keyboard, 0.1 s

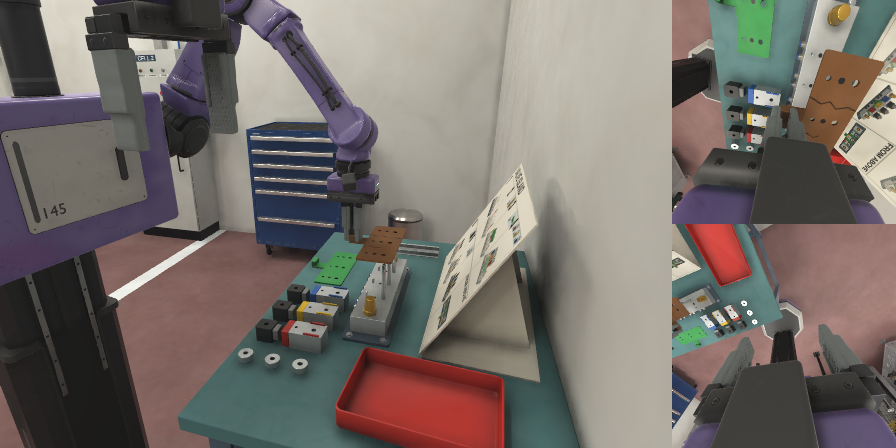R -138 43 370, 0 100 0, -47 0 -88, 94. L 30 310 771, 0 100 0, 95 0 -31, 11. Base. Camera 468, -1 35 94, 100 2 0

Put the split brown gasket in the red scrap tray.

L> a2 s11 e4 x11
